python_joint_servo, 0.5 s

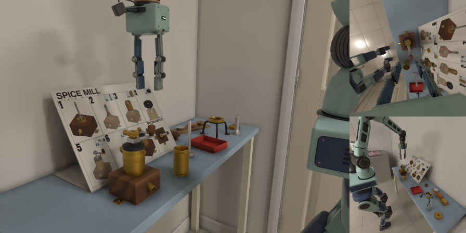R joints -27 20 -12 98 4 62 101, 486 142 299, 0 -1 -100, 100 5 0, 46. Torso joints 392. Base. Camera 72 635 357, 54 -81 -23, -83 -56 1
arm.servo_j([-0.467, 0.351, -0.201, 1.716, 0.072, 1.088, 1.760])
arm.gripper.move(0.046)
torso.move(0.392)
base.move(0.000, 0.000, 0.000)

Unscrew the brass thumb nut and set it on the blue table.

arm.servo_j([-0.660, 0.455, -0.326, 1.622, 0.157, 1.090, 2.673])
